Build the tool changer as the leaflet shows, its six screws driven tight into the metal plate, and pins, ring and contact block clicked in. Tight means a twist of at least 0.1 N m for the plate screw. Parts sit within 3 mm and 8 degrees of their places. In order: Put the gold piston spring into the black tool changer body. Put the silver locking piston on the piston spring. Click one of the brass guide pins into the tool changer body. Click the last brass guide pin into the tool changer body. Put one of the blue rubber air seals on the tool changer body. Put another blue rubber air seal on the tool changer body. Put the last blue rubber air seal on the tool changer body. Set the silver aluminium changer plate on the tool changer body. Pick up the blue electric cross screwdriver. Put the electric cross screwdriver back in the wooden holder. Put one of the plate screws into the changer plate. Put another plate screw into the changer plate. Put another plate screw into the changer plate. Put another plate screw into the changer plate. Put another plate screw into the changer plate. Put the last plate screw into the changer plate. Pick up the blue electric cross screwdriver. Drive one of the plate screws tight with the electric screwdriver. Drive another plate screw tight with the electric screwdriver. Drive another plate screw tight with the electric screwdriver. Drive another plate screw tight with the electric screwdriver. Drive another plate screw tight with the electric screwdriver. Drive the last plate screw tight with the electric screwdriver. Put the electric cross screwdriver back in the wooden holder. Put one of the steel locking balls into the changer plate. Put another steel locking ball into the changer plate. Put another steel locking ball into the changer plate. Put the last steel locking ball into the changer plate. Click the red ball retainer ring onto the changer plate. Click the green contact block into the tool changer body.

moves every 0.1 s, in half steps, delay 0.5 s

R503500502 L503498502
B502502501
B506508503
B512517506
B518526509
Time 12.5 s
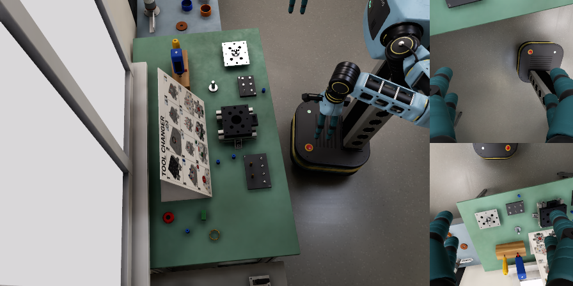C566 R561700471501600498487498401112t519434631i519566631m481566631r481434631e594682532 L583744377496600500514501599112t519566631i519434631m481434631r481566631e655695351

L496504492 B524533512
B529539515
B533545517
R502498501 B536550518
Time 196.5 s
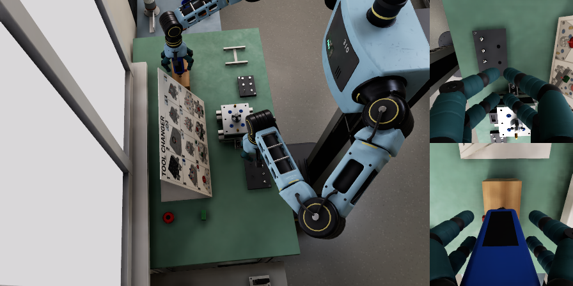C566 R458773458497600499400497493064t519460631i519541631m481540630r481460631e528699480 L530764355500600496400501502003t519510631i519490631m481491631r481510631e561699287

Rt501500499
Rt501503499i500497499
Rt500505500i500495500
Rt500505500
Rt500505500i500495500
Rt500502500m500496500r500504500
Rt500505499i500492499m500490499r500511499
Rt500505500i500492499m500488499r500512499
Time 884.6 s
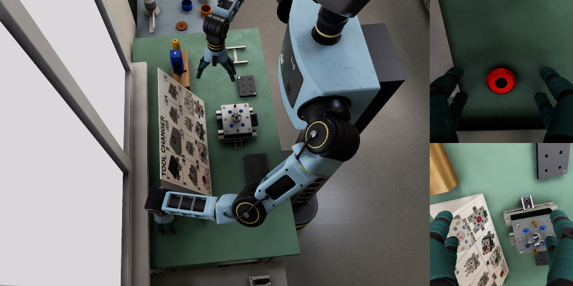C566 R495763437501599487599497486112t519434631i519566631m481566631r481434631e539694507 L453805313504600500502500400106t519562633i519439633m481439633r481561633e522722301

Li500511499m500511499r500490499
Lt500490499i500511499m500511499r500490499
Lt500488498i500512499m500512498r500488499
Lt500487494i500513494m500513493r500488495
Lt500485486i500514487m500515487r500487488
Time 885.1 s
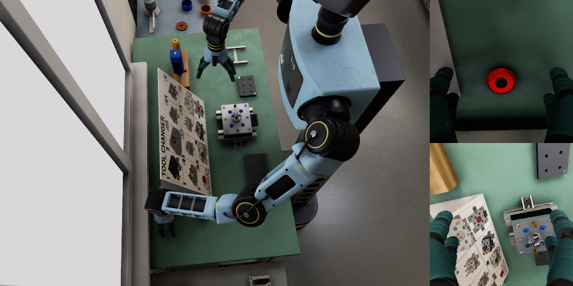C566 R495763437501599487599497486112t519434631i519566631m481566631r481434631e539694507 L453805313504600500502500400105t519560632i519439632m481439632r481561632e522722301

Lt500484483i500517482m500517483r500483482
Lt500487486i500514485m500513486r500486485
Lt500492491i500510489m500509489r500489488
Lt500497497i500504496m500503496r500496496
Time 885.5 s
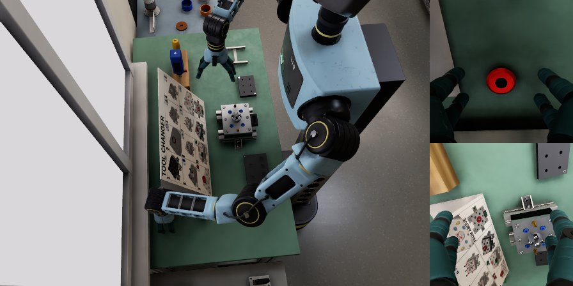C566 R495763437501599487599497486112t519434631i519566631m481566631r481434631e539694507 L453805313504600500502500400077t518546630i519453630m481453630r481548631e522722301

Lt500499498i500502497m500502497r500497497
Lt500499499i500501499m500502499r500498499
Lt500497498i500505498m500505498r500495498
L501500498t501500500i500500499m500500499r500499499
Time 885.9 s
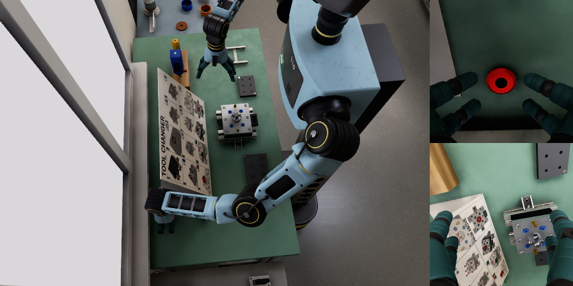C566 R495763437501599487599497486112t519434631i519566631m481566631r481434631e539694507 L453805313504600500502500400041t518528613i519471614m481471614r481530615e522722301

Lt500501501
L500502500t500501501m500498500
L500504500r500501500
L500508500
L502510501
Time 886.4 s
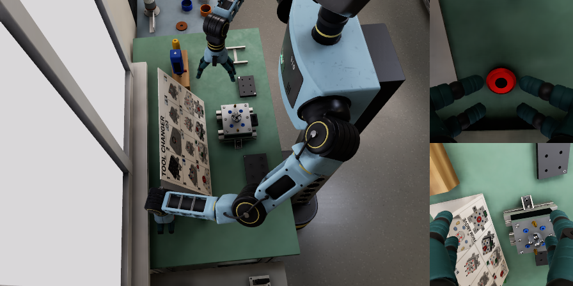C566 R495763437501599487599497486112t519434631i519566631m481566631r481434631e539694507 L453805313504600500502500400032t519524609i519476610m481476610r481524610e522722301

L502512501
L503512500
L501512498
L503512500
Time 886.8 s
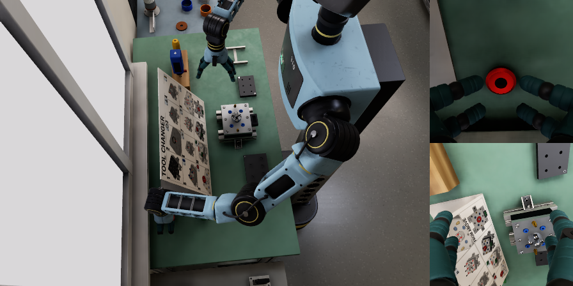C566 R495763437501599487599497486112t519434631i519566631m481566631r481434631e539694507 L453806313504600500502500400035t519525610i519475610m481475610r481525610e522722302

L503512500
L503514500
L503514500
L502512501
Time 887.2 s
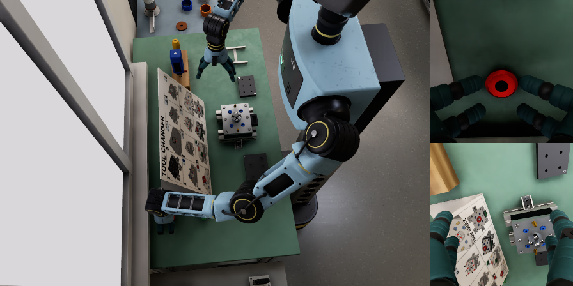C566 R495763437501599487599497486112t519434631i519566631m481566631r481434631e539694507 L453809313504600500502500400035t519525610i519475610m481475610r481525610e521722304

L502510501
hold
L503504500
hold
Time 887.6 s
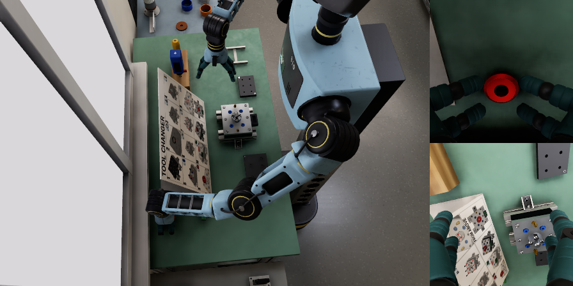C566 R495763437501599487599497486112t519434631i519566631m481566631r481434631e539694507 L453811313504600500502500400035t519525610i519475610m481475610r481525610e519721306

hold
hold
hold
L503500500
